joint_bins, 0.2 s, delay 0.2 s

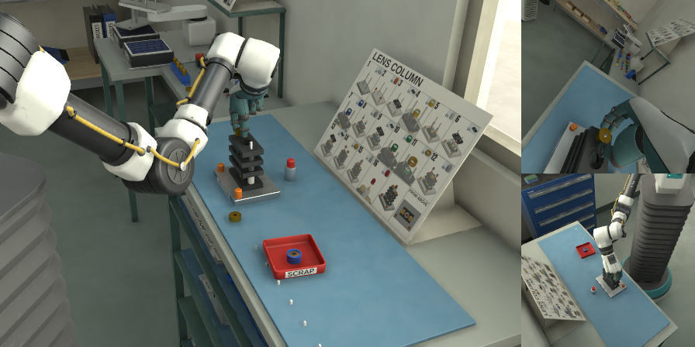R joints 36 18 81 36 -86 -31, 589 -301 1009, 0 0 -100, 85 53 0, 19, tips 13 29 124, 24 64 126, 7 63 125, -10 40 59, -21 41 53. Torso joints 459. Base. Camera -526 -709 1593, 82 27 -51, 31 -95 1

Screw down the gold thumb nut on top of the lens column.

129 104 119 53 129 204 11 129 128 128 128 128 127 128 128 128 128 128 128 128 129 127 128 128 128 128
